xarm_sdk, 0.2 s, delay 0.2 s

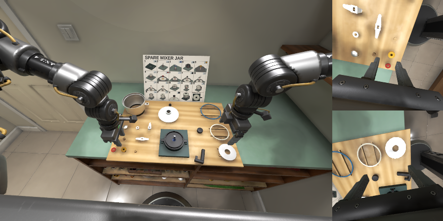R 419 -247 153, 0 1 -100, -100 -7 0, 102. L 376 225 113, 0 0 -100, -100 -1 0, 42. Base. Camera 127 2 616, 65 4 -76, 5 -100 0
right.set_servo_cartesian([419.5, -246.8, 153.0, -179.8, 0.3, -85.9])
right.set_gripper_position(791)
left.set_servo_cartesian([376.4, 224.7, 113.0, 179.8, 0.1, -89.4])
left.set_gripper_position(323)
base.move(0.0, 0.0, 0.0)

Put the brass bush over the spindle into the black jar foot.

right.set_servo_cartesian([419.7, -266.4, 144.1, -179.8, -0.2, -89.5])
left.set_servo_cartesian([361.7, 226.6, 92.7, 179.8, 0.0, -89.3])
